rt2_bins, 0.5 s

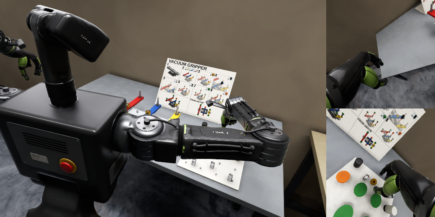R 498 -465 65, 0 0 -100, 100 -9 0, 25, tips 15 19 125, 15 75 125, 7 44 74, -10 40 66, -21 39 60. L 328 421 266, 0 0 -100, -100 0 0, 42, tips 15 -19 124, 23 -76 125, 6 -76 125, -10 -40 66, -21 -39 59. Base. Camera -357 -344 660, 83 18 -53, 25 -97 6

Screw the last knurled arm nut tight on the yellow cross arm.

0 128 126 124 128 128 128 188 128 128 128 128 128 128 128 128 128 128 128 128 128 128 128 128 128 128 128 128 128 142 128 128 128 128 128 128 128 128 128 128 128 128 128 128 128 128 128 128
